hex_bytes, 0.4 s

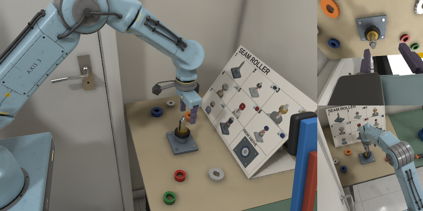R 85 514 677, 0 100 0, 36 0 -93, 60. Base. Camera 668, 0 60 80, 100 0 0

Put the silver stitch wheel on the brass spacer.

80F9F57C880080349B2A6800800800
